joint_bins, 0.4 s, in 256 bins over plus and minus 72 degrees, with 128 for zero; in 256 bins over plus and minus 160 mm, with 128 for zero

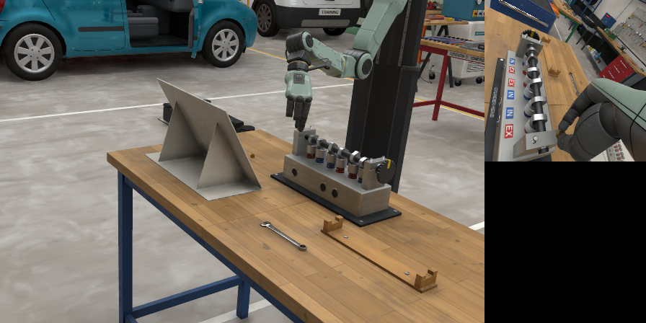R joints 32 29 83 24 -84 -39, 673 -252 1043, 0 0 -100, 98 19 0, 0, tips 14 43 147, 23 67 149, 8 54 76, -13 51 68. Torso joints 801. Base. Camera 2388 -59 1549, -92 -20 -35, -23 97 7

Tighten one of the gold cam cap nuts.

123 123 137 111 133 158 0 130 128 128 128 128 129 128 128 128 128 128 128 128 128 128 128
